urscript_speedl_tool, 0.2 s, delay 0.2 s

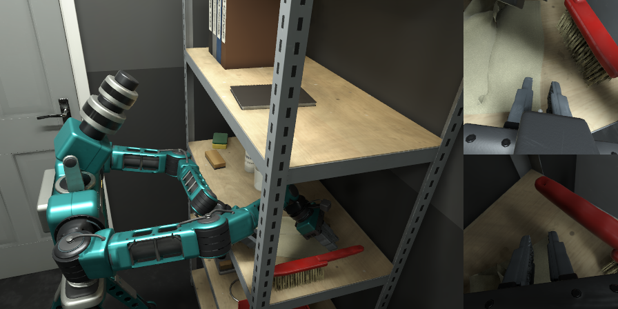R 328 767 785, 72 66 -21, -34 8 -94, 22. L 111 767 775, 78 62 -8, -15 6 -99, 23. Camera 813, 2 52 86, 100 -4 0

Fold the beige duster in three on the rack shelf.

speedl(in_tool([-0.001, 0.001, 0.003, 0.00, 0.00, 0.00]), a=5) # right
rq_move(197) # right
speedl(in_tool([-0.001, -0.003, 0.004, 0.00, 0.00, 0.00]), a=5) # left
rq_move(200) # left
